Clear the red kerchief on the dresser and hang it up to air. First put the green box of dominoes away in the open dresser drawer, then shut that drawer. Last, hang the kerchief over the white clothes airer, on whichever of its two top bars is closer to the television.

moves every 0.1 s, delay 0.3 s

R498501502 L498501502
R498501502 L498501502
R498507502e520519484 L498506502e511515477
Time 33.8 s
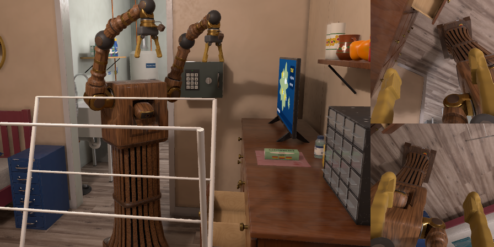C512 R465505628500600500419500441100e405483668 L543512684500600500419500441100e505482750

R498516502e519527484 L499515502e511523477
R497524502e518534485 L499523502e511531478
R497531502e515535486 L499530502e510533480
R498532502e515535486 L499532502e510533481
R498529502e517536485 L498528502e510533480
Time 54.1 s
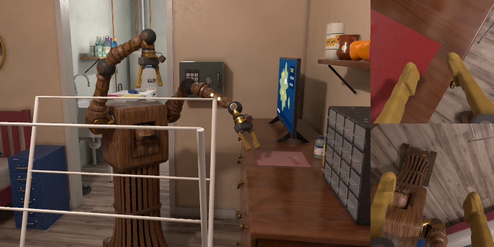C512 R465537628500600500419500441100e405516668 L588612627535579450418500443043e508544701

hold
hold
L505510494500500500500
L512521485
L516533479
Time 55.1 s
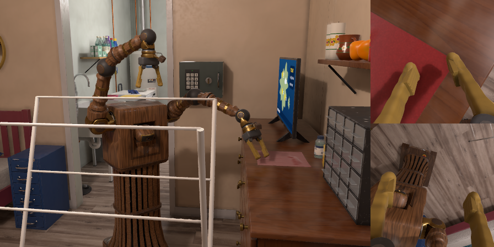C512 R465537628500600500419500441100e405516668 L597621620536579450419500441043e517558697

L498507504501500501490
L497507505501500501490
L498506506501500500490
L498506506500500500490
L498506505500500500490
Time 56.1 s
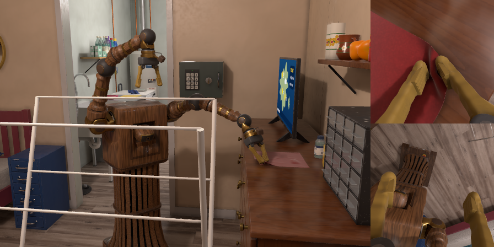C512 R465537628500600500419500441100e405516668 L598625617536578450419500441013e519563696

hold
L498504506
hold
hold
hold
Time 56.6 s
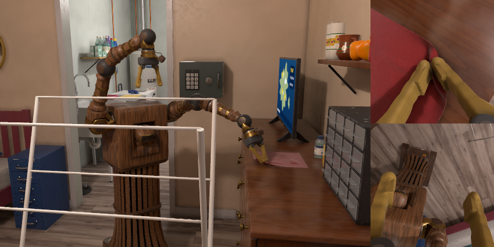C512 R465537628500600500419500441100e405516668 L598625617536579450419500441002e519563696

R499500502 L498503506
R499497502e517507486 L498500506e511523497
R499493502e517502486 L498496506e511518497
R499487502e517496486 L498489505e511512497
R498482502e517491486 L497481505e512505498
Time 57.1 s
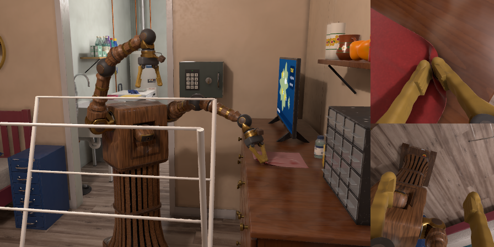C512 R465537628500600500419500441100e405516668 L598625617536579450419501442002e519563696

R497477502e517487486 L497474505e512500499
R497473502e518485485 L497470505e512496499
R498469502e521485484 L497466505e512494499
R498468502e522485484 L497465505e512494500
R498469502e521485484 L497466505e512494499
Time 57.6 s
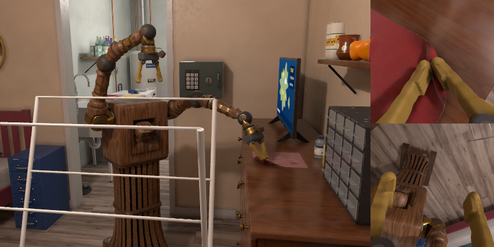C512 R465531628500600500419500441100e406510668 L598621618536579451419501442002e519558695

R497472502e519484485 L497469505e513496499
R497473502e518484485 L497471505e513497499
R497474502e518484485 L497471505e513497499
R498473502e519485484 L497470506e513497499
R498474502e518484485 L497471506e513498499
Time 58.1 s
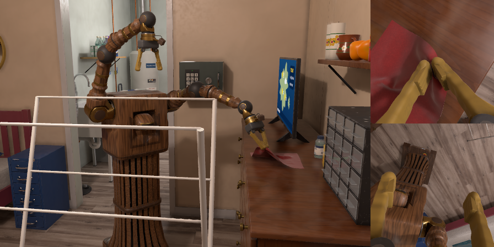C512 R465518628500600500419500441100e407499668 L598608618536579451419501442002e519545695

R498474502e518484484 L497472506e513498498
R497473502e518484485 L497472506e513498498
R497474503e518484485 L497473507e513498498
R497473503e520485484 L497472507499499501500e514498499
R498474503e519485484 L497474508e514499499
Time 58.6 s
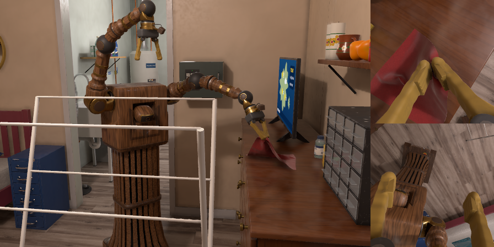C512 R465506628500600500419500441100e406487668 L598596618536579451419501442002e519533695

R498473502e520485484 L498473508e514499499
R497475502e519484484 L498475508e514499498
R497474502e519485484 L497475508e514499498
R497474503e520485484 L497475508e514499499
R497473502e521486483 L497474509e514499499
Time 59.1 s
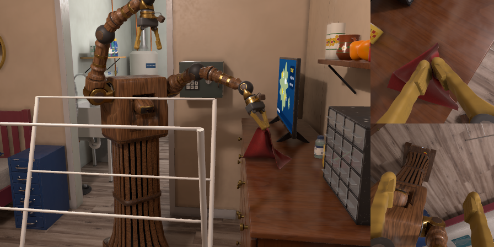C512 R465494628500600500419500441100e406475668 L598584618536579450419500441002e518521696

R498475502e520485484 L497476509501499501500e514501498
R498474502e520485484 L497476510e514500498
R497474503e520484484 L497476510e514500498
R497473503e520485483 L497476511e514499499
R497474503e520485483 L497477511e515500499
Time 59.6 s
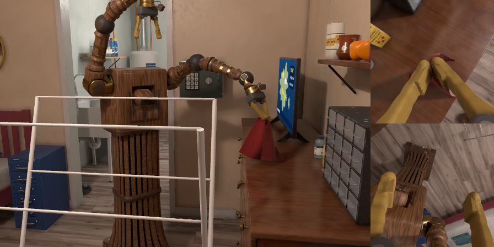C512 R465483628500600500419500441100e406464668 L598573618536579450419500441002e518510696

R497474502e521486483 L497477511e515500499
R497475502e521486483 L498479511e515501498
R497475502e520486483 L498480512e515501498
R497477503e518484484 L497482513501498502500e515502498
R497481503e516484484 L497485512e515504498
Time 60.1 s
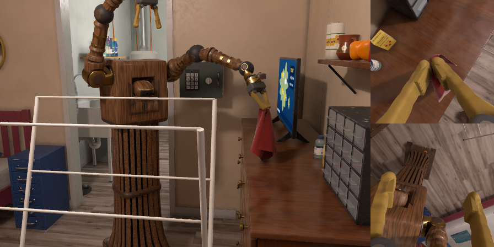C512 R465473628500600500419500441100e406452668 L598562618536579450419500442002e518498696

R497486503e517491484 L497490512e515510498
R497491502e519499483 L497497512e515517498
R498496502e522507483
Re522511483 L497504513
hold
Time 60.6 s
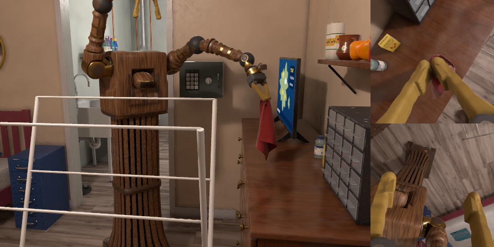C512 R465462628500600500419500441100e404440669 L598552618536579451419500441002e518487695

hold
hold
hold
hold
R505505501499496496500 L494510513502503501500
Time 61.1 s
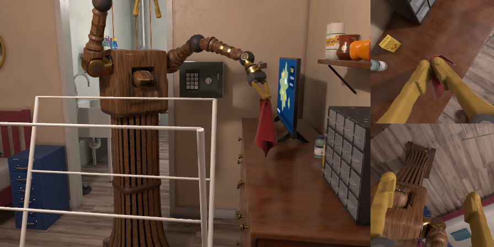C512 R465461628500600500419500441100e404439669 L598551617536579451419500441002e518486695

R513511499498492493497 L490515513502508501500
R522517497497487488500 L486520513503514501500
R528521495496485486497 L483522512504517501500
R532523494495483484500 L481522512505519502500
R534524494495482483500 L478520512505520502500
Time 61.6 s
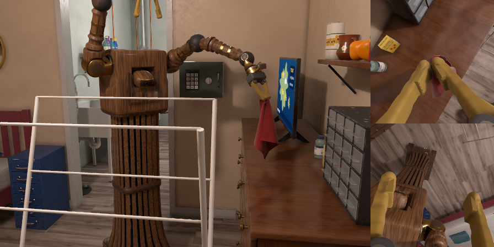C512 R467462628503600499421502438099e403439669 L597552618534580450417501445002e519486696

R534524494495482482500 L476515513505520502500
R533524494495482482496 L474511513505520502500
R533523495495482483500 L472505513505520502500
R533523495495482483500 L469500512505520502500
R533523495495482483500 L467493512505520502500e504517495
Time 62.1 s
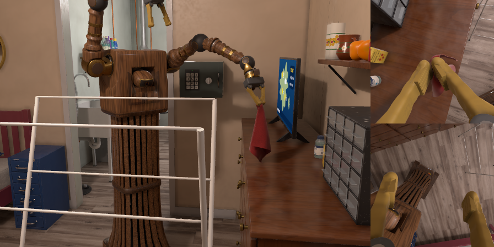C512 R481472624525597497440513421096e399439666 L591558618520582447405504470002e523485699

R533523495495482483496 L465486511506520502500
R533523494495482483500 L462477511506521502500
R533523495495482483500 L459470510506520502500
R533523495495482482500 L458464511505519502500
R533523496495482482497 L458461511505518502500
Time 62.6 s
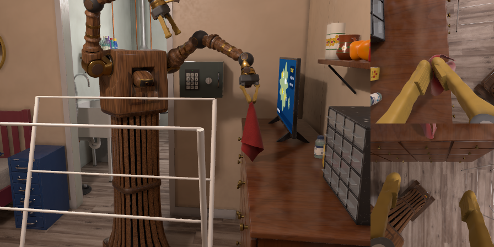C512 R496482622548588500467518407088e397442657 L580554619504585447400505501002e522480700

R532523495496482483500 L458458511506517502500
R532523495496482483500 L458458510506516502500
R532523495496482483500 L459458511506516503500
R532523496495482483496 L459460511506516503500
R532523496495482483500 L459460513506516504500
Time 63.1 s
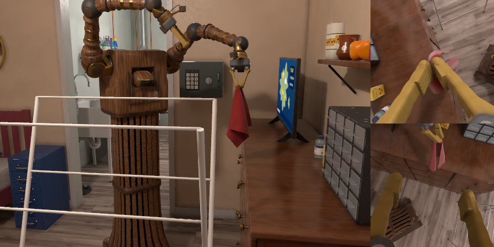C512 R510492619566574509496515401085e399450644 L565536619491588453405505529002e515470703

R531522497495483483500 L460463513507515504500
R526520497496485485500 L464469513507513504500
R520516498497488488500 L470480513506510504500
R511509500 L479494514505506504500
R505504502499497496500 L486504514
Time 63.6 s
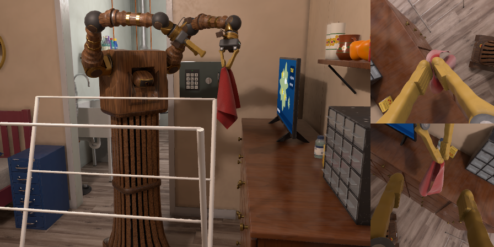C512 R525502616578558524525506403081e406467629 L550514619480590461414503552002e510464704

hold
R498499503
hold
hold
hold
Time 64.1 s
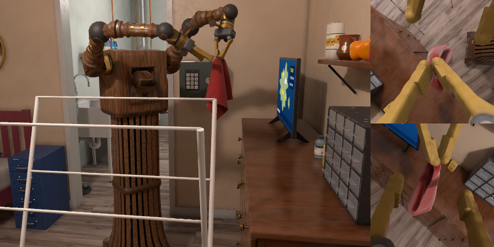C512 R531506615581550531536500407081e410476624 L543506620476591467420501560002e510465704

hold
R497498504
R497498504
R498498504
hold
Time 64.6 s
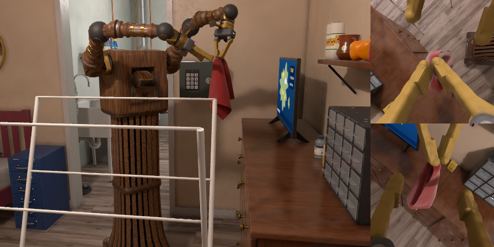C512 R530506615581550531536500407081e410476624 L543506620476591467420500560002e510465704

hold
hold
hold
hold
hold
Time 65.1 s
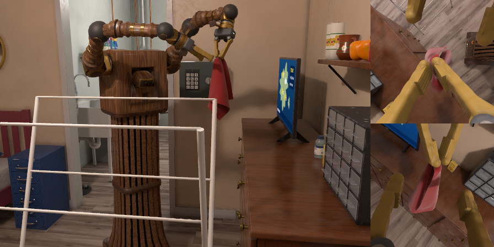C512 R530506615581550531536500407081e410476624 L543506620476591467420500560002e510465704

hold
hold
hold
hold
hold
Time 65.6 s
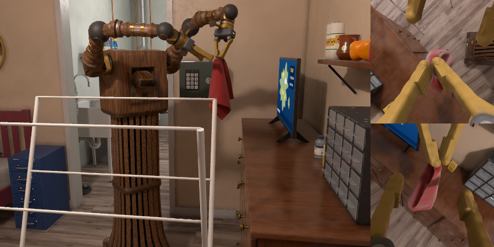C512 R530506615581550531536500407081e410476624 L543506620476591467420500560002e510465704

hold
hold
hold
hold
hold
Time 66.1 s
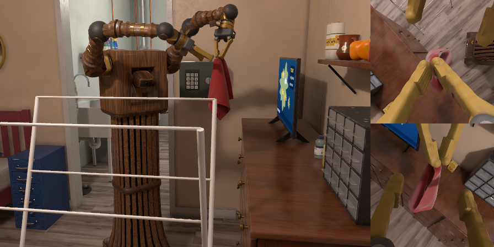C512 R530506615581550531536500407081e410476624 L543506620476591467420500560002e510465704

hold
hold
hold
hold
hold
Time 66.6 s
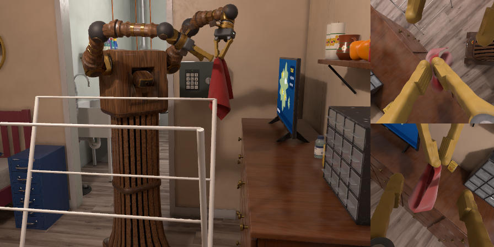C512 R530506615581550531536500407081e410476624 L543506620476591467420500560002e510465704

hold
hold
hold
hold
hold
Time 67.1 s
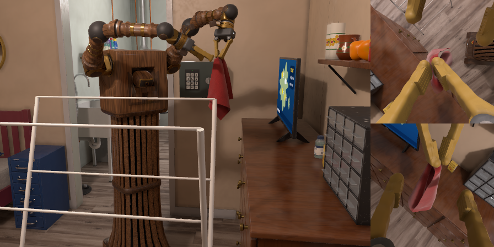C512 R530506615581550531536500407081e410476624 L543506620476591467420500560002e510465704

hold
hold
hold
hold
hold
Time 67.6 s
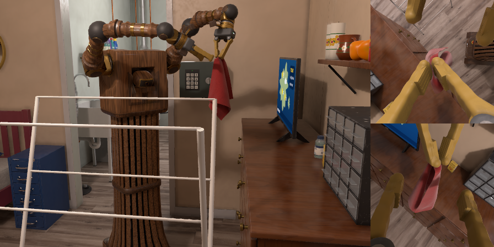C512 R530506615581550531536500407081e410476624 L543506620476591467420500560002e510465704

hold
hold
hold
hold
hold
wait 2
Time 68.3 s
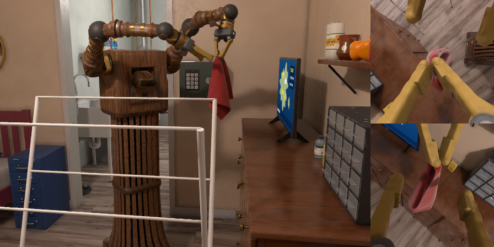C512 R530506615581550531536500407081e410476624 L543506620476591467420500560002e510465704

hold
R511508507
R525517512
R537525517
R539526520500499501500
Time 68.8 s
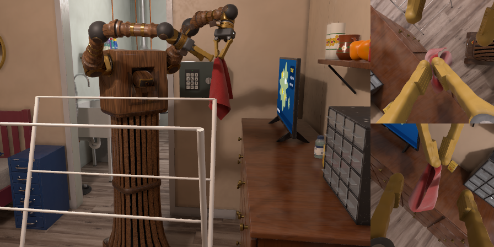C512 R530506615581550531536500407081e410476624 L543506620476591467420500560002e510465704

R527519517 L495512513
hold
hold
R496500503499500499460
R497501504499500500460
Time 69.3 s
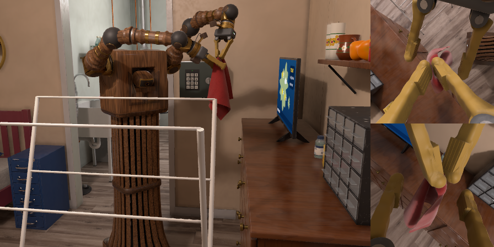C512 R545515621580551532537501407081e424482628 L544506620476591467420500560002e510465704

R497501505500500500460
R497501505500500501460
R496501506500499500462
hold
hold
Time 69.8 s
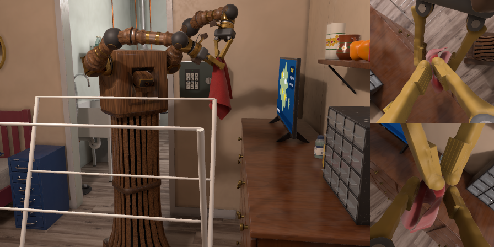C512 R545515620580550531536500407027e425482628 L543506620476591467420500560002e510465704

hold
R497501506500500501500
hold
hold
hold
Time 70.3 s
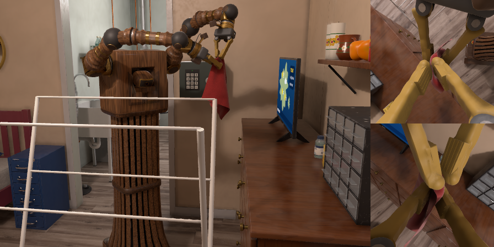C512 R545515620580550532537500407001e424483628 L543506620476591467420500560002e510465704

L494512512
hold
hold
R496502505
hold
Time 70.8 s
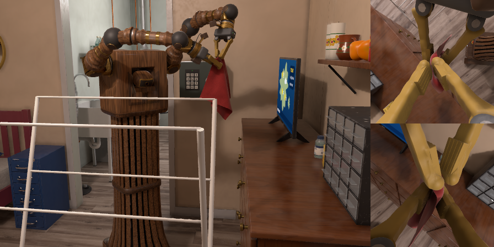C512 R545515620580551531536500407001e425482628 L543506620476591467420500560002e510465704

hold
L494512512503500502530
hold
hold
L494512512502499502500
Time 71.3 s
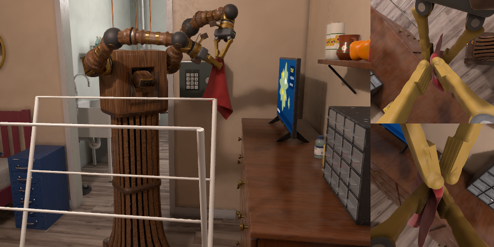C512 R545515620580551531536500407001e424483628 L543506620476591467420500560002e510465704

R496500505 L494511514
R488495496499503499500 L499503520
R477490486498507497500 L507494530502499502527
R463485475498512496500 L519493542e524513504
R454481468498515495500 L527497553501499502540e524505509
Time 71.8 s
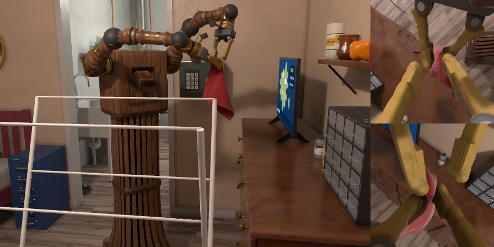C512 R545515620580551531536500407001e424483628 L543506620476591467420501560032e510465704

R449477462497518494500 L532503559501500501540
R448476460497519494500 L534506559500500501540
R448476460497519494500 L530508553
R448476460497518495500 L525506543
R447477460497518495500 L514505529
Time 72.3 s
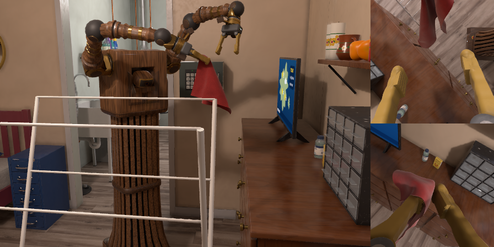C512 R529508607588545514517496402001e407475624 L555501635476591466420502561088e511458711

R446477459497518495500
R447477460497518494500
R447476460497519494500
R447476460497519494500
R447476460497519494500
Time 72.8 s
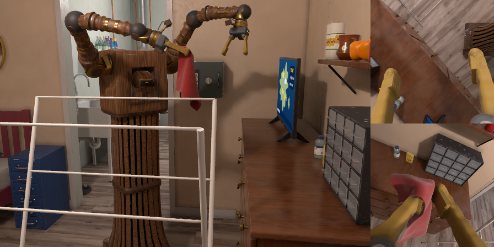C512 R507499589592538488490491401001e385466626 L564502648476591466420501560100e515454720

R446476460497519495500
R446476460497519495500
R446476460497519495500
R446476461497518494500
R446476460497519494500
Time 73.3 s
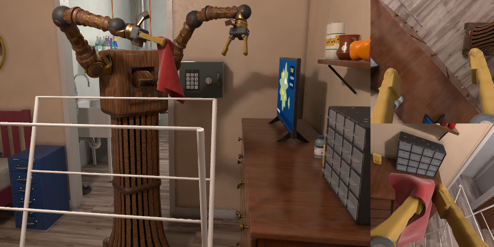C512 R485489572588529462463490408001e369460633 L564503648475591467420501560100e515454719

R446476460497519494500
R446476459497519494500 L497500503
R447476458497519494500
R449478456497519494500
R451479453497519495500
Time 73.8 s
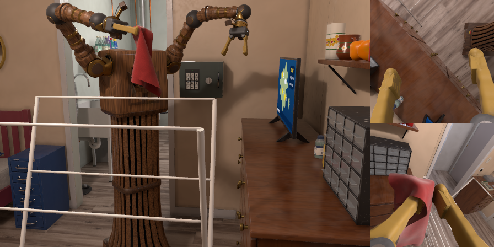C512 R463480554577520439440491421001e361455640 L564502648476591467420501560100e515454719

R455481450497518495500
R459483447497518495500
R465488442497517495500
R472491440497516495500
R479495437498514496500 L497501503500500500500
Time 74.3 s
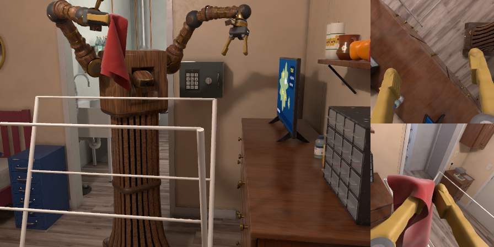C512 R443471534560511421421494439001e360454642 L564502648476591466420501560100e515454719

R485497437498513496500
R489499446498511496500
R493504459499509497500
R496505477
hold
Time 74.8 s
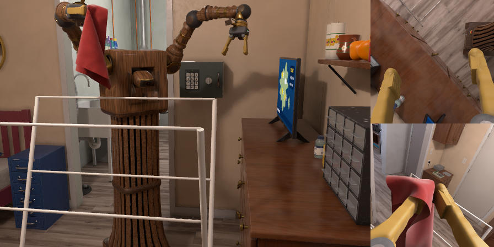C512 R433468506542506410410498457001e373460632 L564502648476591466420502560100e515454720

hold
hold
hold
hold
hold
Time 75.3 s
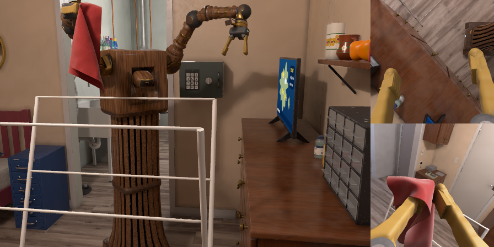C512 R431469496537504407407500463001e382468624 L564502648476591466420501560100e515454720

hold
R500504508
hold
hold
R500504507
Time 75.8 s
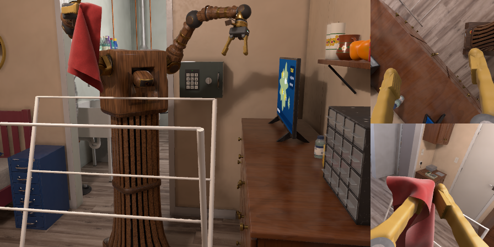C512 R431469496537504407407500463001e383469624 L564502648476591466420501560100e515454720

hold
hold
hold
hold
hold
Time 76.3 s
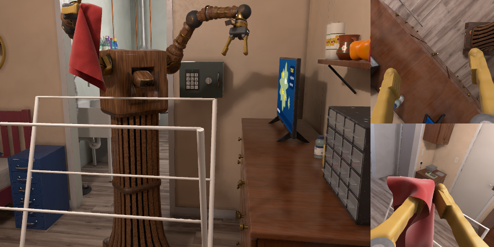C512 R431469496537504407407500463001e383468624 L564502648476591466420501560100e515454720

hold
hold
hold
hold
hold
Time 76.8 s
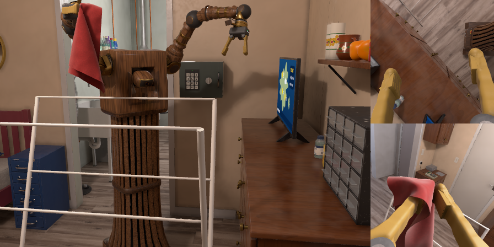C512 R431469496537504407407500463001e383468624 L564502648476591466420501560100e515454720

hold
R499516508503497502500
R500530509506493505500
R499547509509489508500
R499558510512486509500
R499562512513484510500
R501562516514483510500
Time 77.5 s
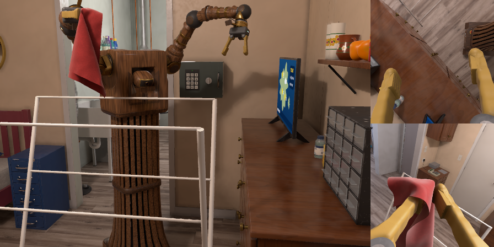C512 R432472497539507408408499461001e381469623 L564502648476591466420501560100e515454720

R502556521514483511500
R502550527514483511500
R503542534514483511500
R504537541514483511500
R507534550511485511500
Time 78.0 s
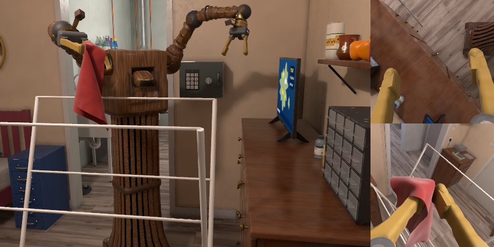C512 R432499500556531423420496440001e372480618 L564502648476591466420501560100e515454720

R508532556507488510500
R508529560500492508500
R505524559494496505500
R505526555489498503500
R504532549486499503500
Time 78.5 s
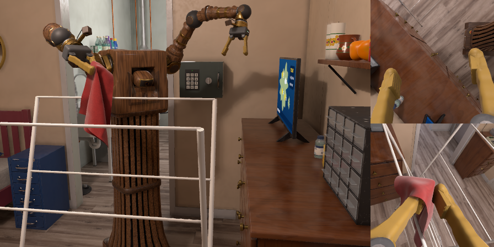C512 R435515516565550443435496424001e365480620 L564502648476591467420501560100e515454720

R504540536484499503500
R502546523483499503500
R500548509482500502500
R497546498482500502500
R496539488482500502500
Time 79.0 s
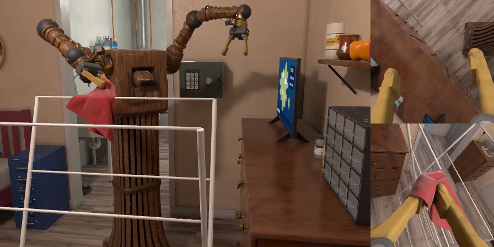C512 R438529535564543436438479424001e354473628 L564502648476591467420501560100e515454719

R494531480484500502500
R494523479486500502500
R494516482490500501500e517540482
R496509490493500501500
hold
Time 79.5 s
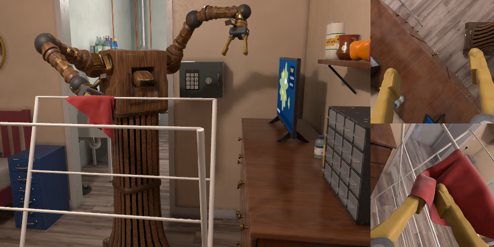C512 R437547531562528427439459432001e353489620 L564502648476591466420501560100e515454720

hold
hold
hold
hold
hold
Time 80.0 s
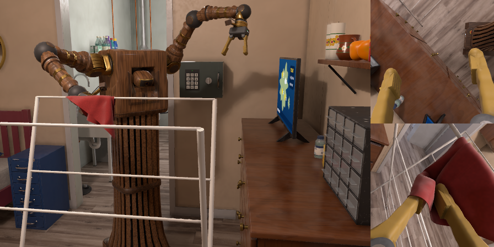C512 R436551527562523425439454435001e353498618 L564502648476591466420501560100e515454720

hold
R498495502
hold
hold
hold
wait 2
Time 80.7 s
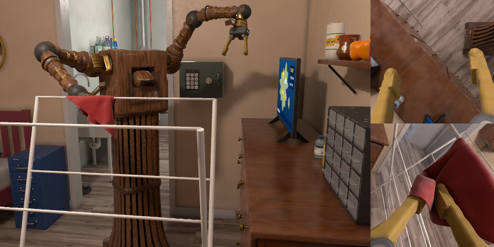C512 R436551527562523425439454435001e353498618 L564502648476591466420501560100e515454720

hold
hold
hold
hold
hold
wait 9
